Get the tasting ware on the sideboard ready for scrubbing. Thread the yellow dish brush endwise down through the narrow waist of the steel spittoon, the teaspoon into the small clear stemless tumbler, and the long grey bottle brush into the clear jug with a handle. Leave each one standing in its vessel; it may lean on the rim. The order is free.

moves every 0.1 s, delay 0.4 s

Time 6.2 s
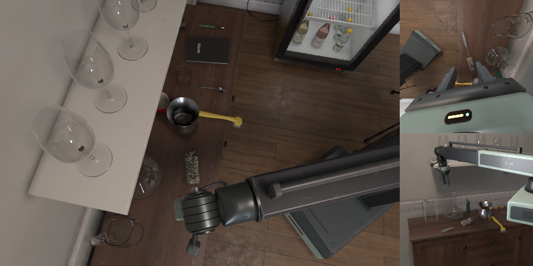C569 R500705272499599517400501492055e526639268

hold
hold
hold
hold
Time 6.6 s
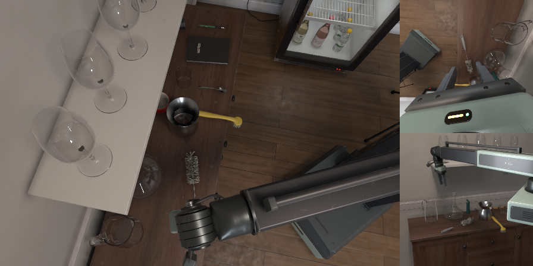C569 R498705268499598517401501489055e523639263

R500503500e501504500
R500508500e501508500
R500513500e501513500
R500517500e501517500
R500520500e501520501
R500523500e501521501
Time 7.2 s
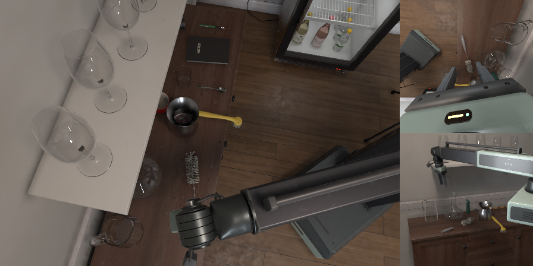C569 R498707268499598517401501489055e523641263

R500527500e501522503
R500528500e501522503
R501527500e501522502
R501528500e501522501
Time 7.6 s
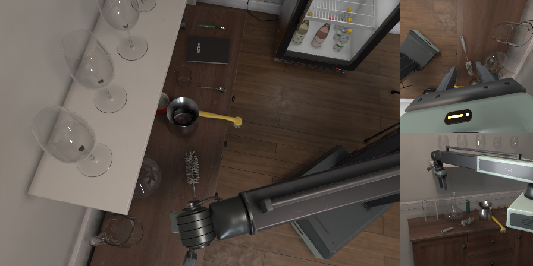C569 R498714268499598517401501489055e523647263

R500527500e501522501
R500529500e500522501
R500528500e500522501
R500528500e500522501
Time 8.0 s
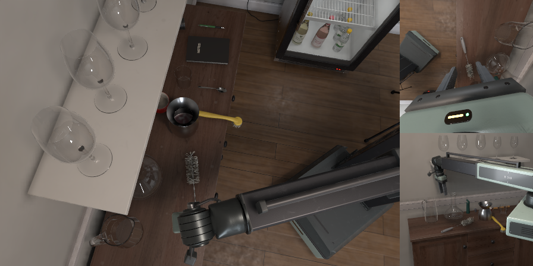C569 R498725268499599516401501489055e523659263

R500528500e500522500
R500528500e501522500
R500528500e501522501
R500528500e501522501
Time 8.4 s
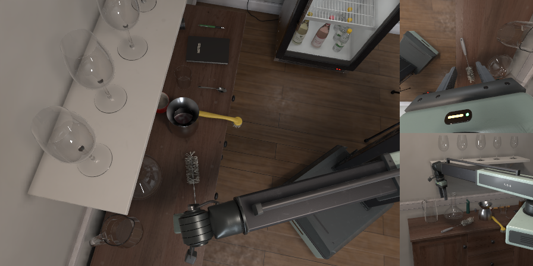C569 R498734268499599516401501489055e523667263

R500528500e501522501
R500528500e501522500
R500528500e501522500
R500527500e501522500
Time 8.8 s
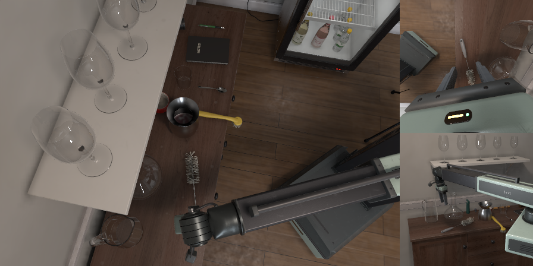C569 R498745268499599516401501489055e523679263

R500528500e501522500
R500528500e501522501
R500527500e501522500
R500527500e501522500
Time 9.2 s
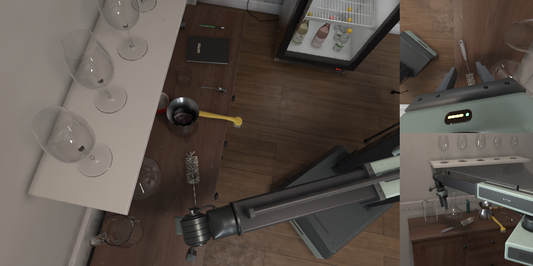C569 R498754268499599516401501489055e523687263

R501528500e501522501
R501528500e501522501
R500526500e500522500
R500523500e500522499
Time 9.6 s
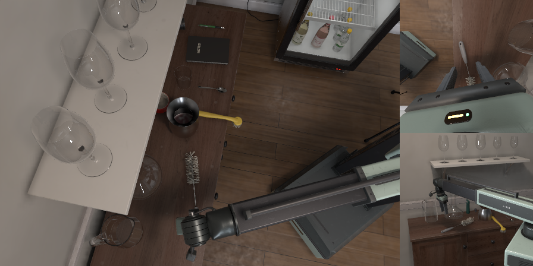C569 R498765268499599516401501489055e523699263

R500518500e501519498
R500512500e500512499
R500506500e500506500
hold
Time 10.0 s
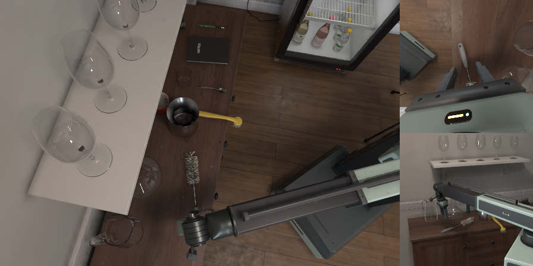C569 R498774268499599517401501489055e523707263

hold
hold
R500503500
R500509500e500510500
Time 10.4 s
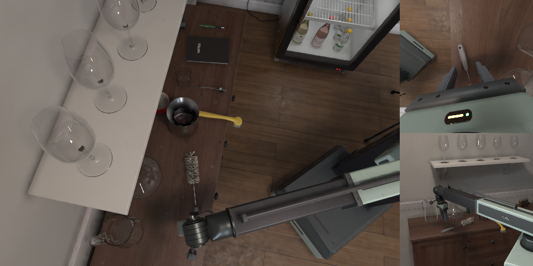C569 R498779268499598517401501489055e523713263

R500517500e500516501
R500524500e500521502
R500529500e500522503
R500528500e500522502
R500527500e500522501
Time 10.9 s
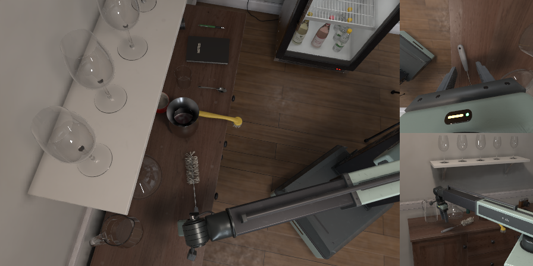C569 R498783268499598517401501489055e523717263

R500527500e500522501
R500527500e501522501
R500526500e501522500
R500521500e501522498
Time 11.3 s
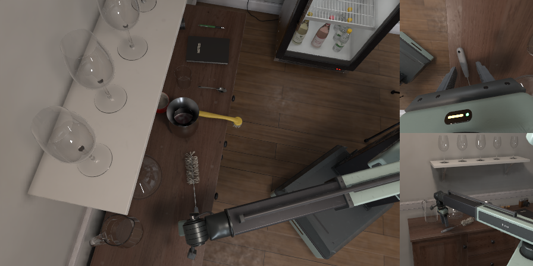C569 R498792268499599516401501489055e523725263

R500513500e501514498
hold
hold
hold
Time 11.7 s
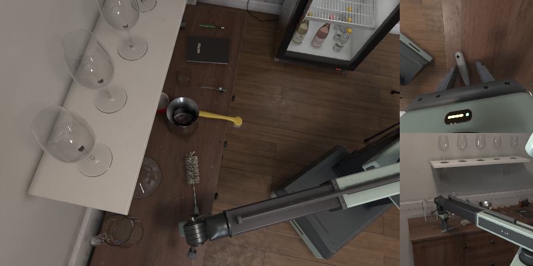C569 R498803268499599517401501489055e523737263

hold
R505500502
R509500504500499501460
R507499503500499501460
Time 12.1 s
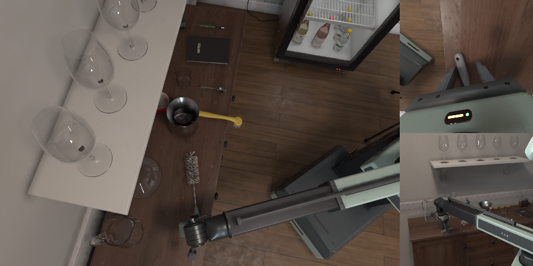C569 R498804268499598517401501489055e523738263

R503500501500500500460
hold
R500500500500500500460
R500499500500500500476
hold
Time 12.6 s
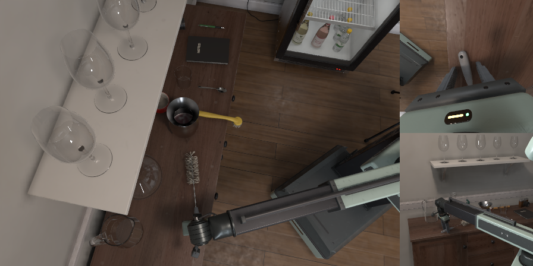C569 R501804269498598517401500488055e526738264

hold
hold
hold
hold
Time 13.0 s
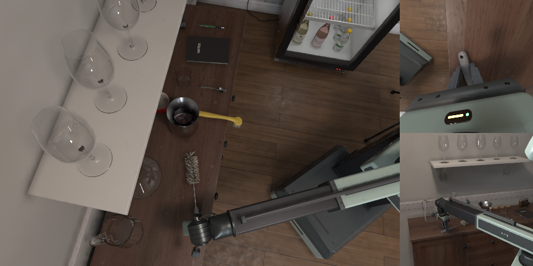C569 R501804269498599517401500489023e526738264

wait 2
R500495500e499496499
R500487500e499488499
R500479500e499481499
R500474500e500478498
R500471500e500478496
R500472500e500478497
R500472501e500478499
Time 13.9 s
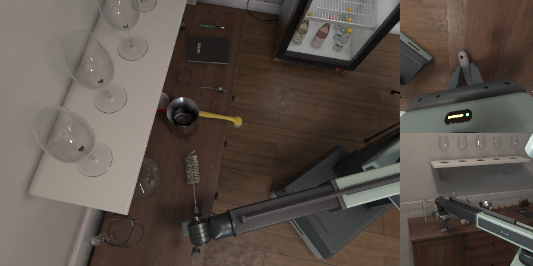C569 R501799269498598517401500489023e526733264

R500475501e500478501
R500482500e499482502
R500491500
hold
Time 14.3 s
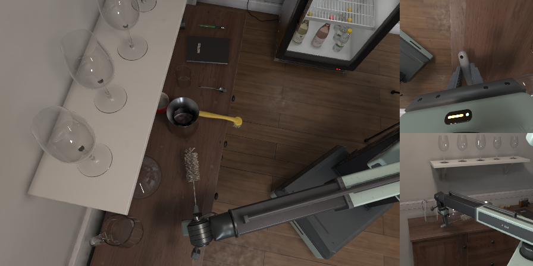C569 R501789269498598518401500489023e526723263

hold
R497500498500501503500
R494500495499503507500
R490498492498504512500
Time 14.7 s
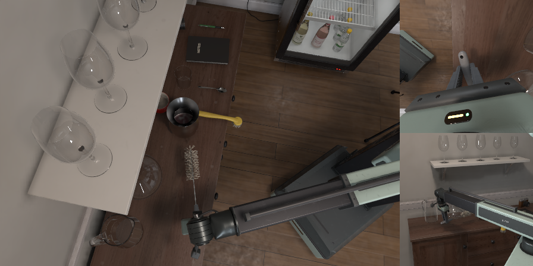C569 R500784269498599517401500489023e526718264

R487496490497505515500
R486494490496505516500
R486492490495506517500
R486490491495506517500
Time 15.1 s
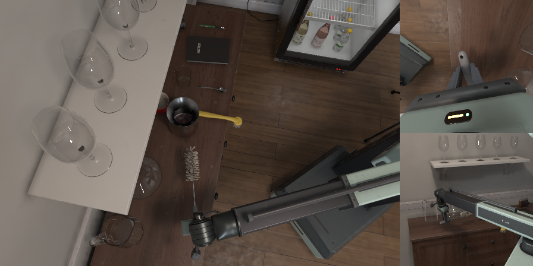C569 R498784267489598516401490492023e530718263

R486487491496506517500
R486485491496506517500
R487483490495506517500
R488481491495505517500
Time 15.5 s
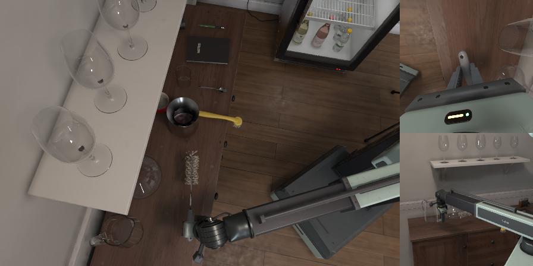C569 R492781263466594511406466503023e538718262

R489479492495505517500
R490477493494506517500
R490475493494506517500
R490474493494505517500
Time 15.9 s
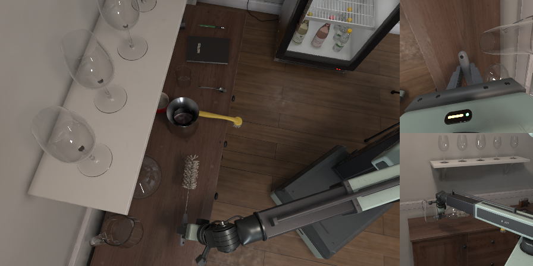C569 R486774259445583509418444514023e547718260

R490472494494505517500
R491471496494505517500
R492469496493505517500
R492468496493504517500
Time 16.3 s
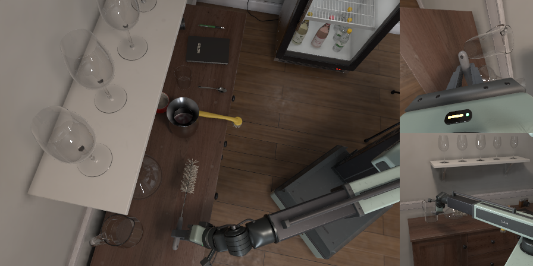C569 R482765256429570507433430525023e552718259

R493468496493504516500
R494467497492504516500
R496465499492504517500
R496464500492503517500
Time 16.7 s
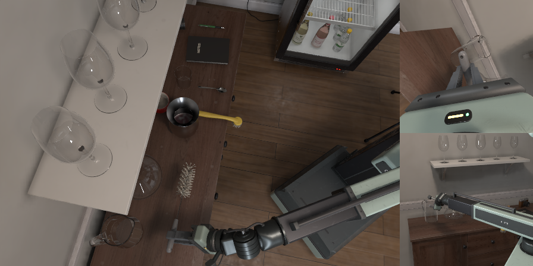C569 R478751253413549507457418539023e559718258

R496465500491503516500
R497465501491502516500
R497464502491502516500
R497464503490501516500
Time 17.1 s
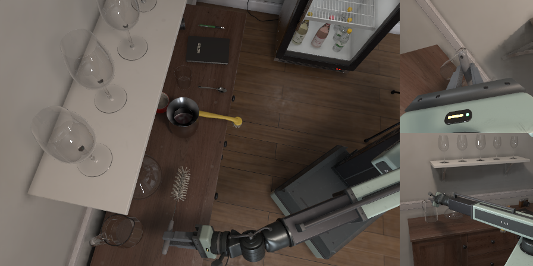C569 R476739252405531507476416550023e562718257

R497465502489501516500
R499465503489501516500
R500465504489500516500
R500466505489500516500
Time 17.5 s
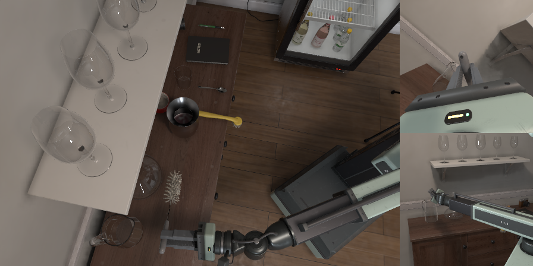C569 R474723253400507506499423564023e564718257

R499467505489499515500
R499468506488498515500
R499470507488498514500
R498473506487497513500
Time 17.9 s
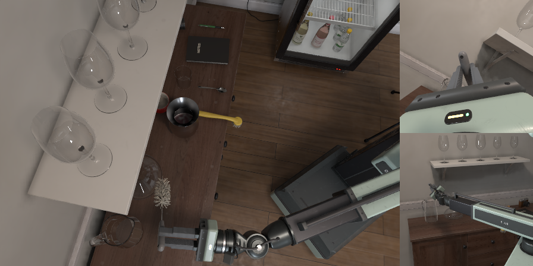C569 R474711254401489507512434574023e564718258

R497475505487496513500
R496478504486496512500
R495481502485495510500
R492486500485494508500
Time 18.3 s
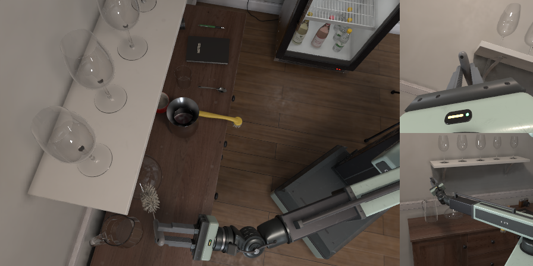C569 R473699255405471507521453585023e561718259

R490491499486493506500
R491495498487494504500
R492498498489495502500
R494500499491496501500
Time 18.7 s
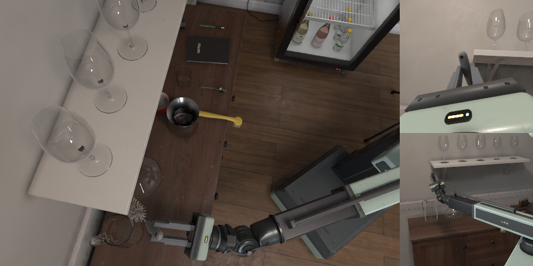C569 R471690256409458508520476595023e556718259

R496500499494497501500
R498500499
hold
R500500500500500500500
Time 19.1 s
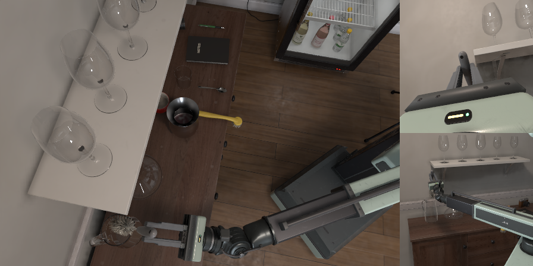C569 R467689255411456508511497599023e550718258

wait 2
R497502501499500499500
R493505501499500498500
R489509502500500496500
R486513502499500494500
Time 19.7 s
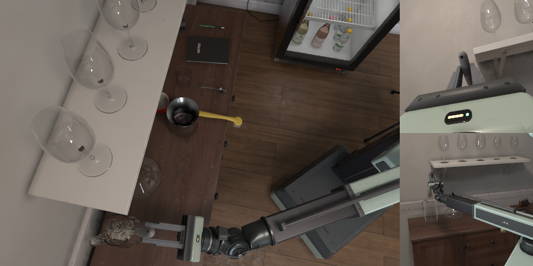C569 R466689255411456508510499600023e550718258

R482517502499500492500
R479520502499500491500
R478521502499500491500
R479522501499500490500
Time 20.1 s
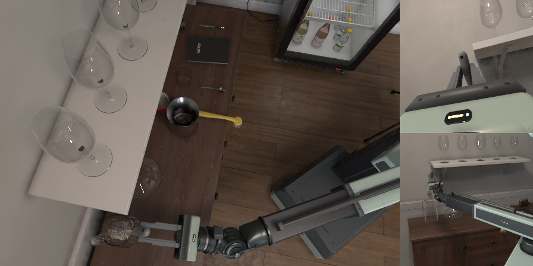C569 R463692256409460509510499600023e548718258

R478523501499500490500
R477524502499500490500
R477525502499500489500
R478526503499500489500
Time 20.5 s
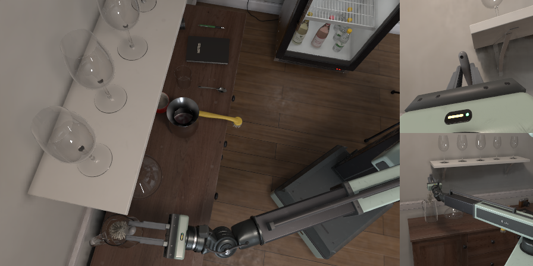C569 R454700257404473509510500600023e542718258

R478527503499500489500
R478528502499500488500
R479527502499500488500
R482526503499500489500
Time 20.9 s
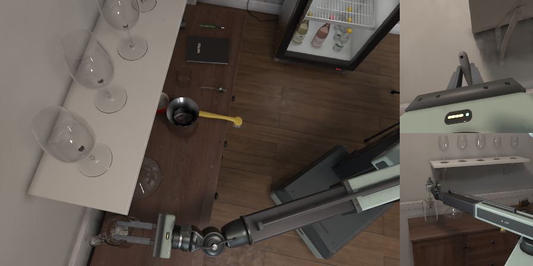C569 R442711258401490510510500600023e532718258

R485524502499499490500
R488521501499499491500
R490518501499500492500
R491515502499500493500
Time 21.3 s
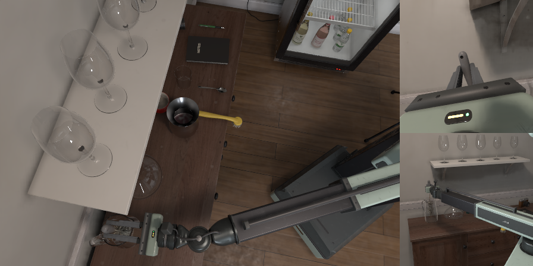C569 R433723259401507510510500600023e523718259

R493512502499500495500
R496509501500500496500
R499505500
hold
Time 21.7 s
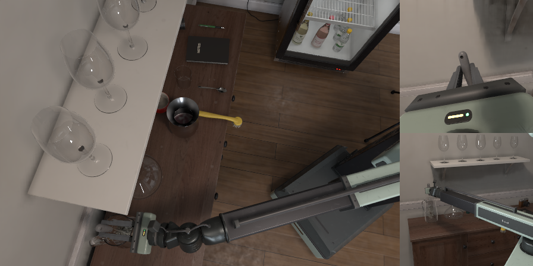C569 R429730259402517509509500600023e519718259

R500500500
hold
R500500500500500500528
hold
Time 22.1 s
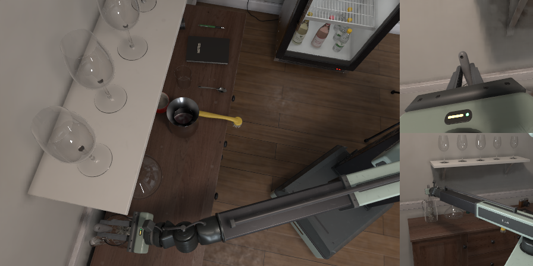C569 R427733259403522509509500600023e516718260

hold
hold
hold
hold
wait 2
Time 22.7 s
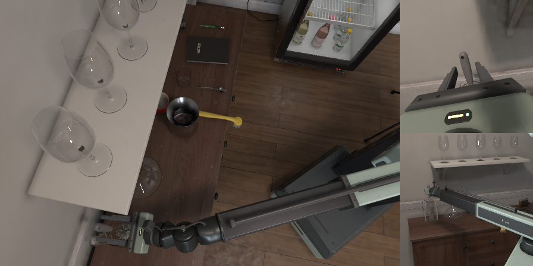C569 R427733259403522509509500600051e516718260

R509500500
R519501499
R530501501500501499500
R535504507500501498504
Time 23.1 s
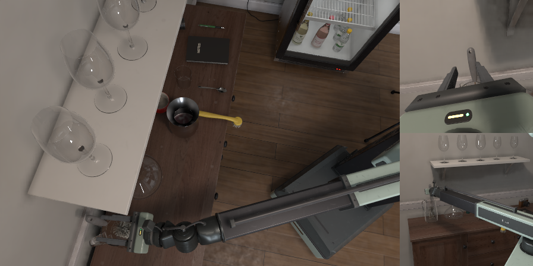C569 R427733259403522509509500600051e516718260

R535508520500501497500
R533512533500502495500
R531515540500503493500
R531516543500503493500
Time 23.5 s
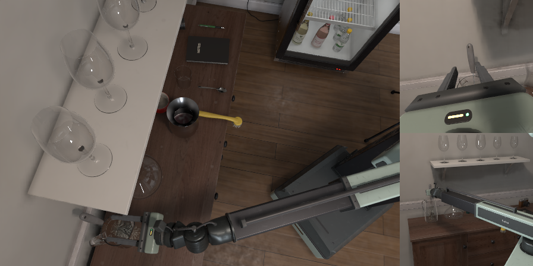C569 R439734260403524510510499600051e528718261

R530517543499503492500
R530519542499502492500
R529519540500502491500
R529518540500502492500
